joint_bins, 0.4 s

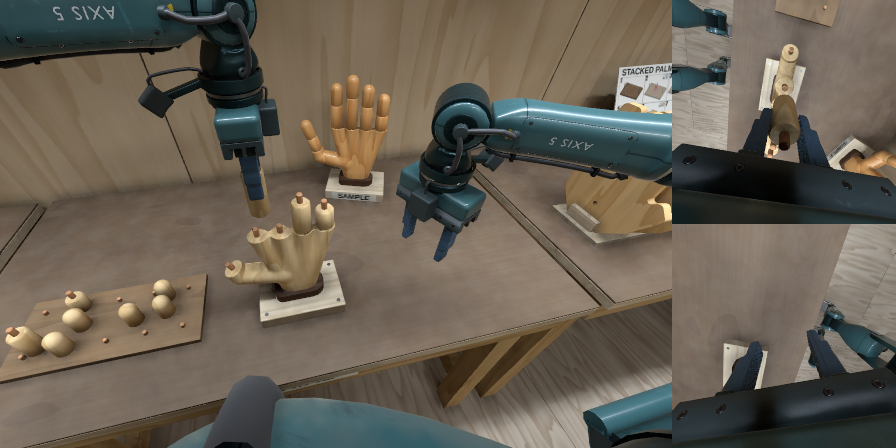R joints 90 59 -88 118 -89 92 -57, 399 -240 201, 0 0 -100, -91 -42 0, 56. L joints 115 11 -105 78 -64 86 152, 482 10 302, 0 0 -100, 100 -1 0, 31. Torso joints 474. Base. Camera 109 -20 557, 70 -17 -69, -24 -97 0

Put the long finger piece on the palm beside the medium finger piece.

128 128 128 128 128 128 128 129 124 115 128 121 127 125 134 3 128 128 128 128
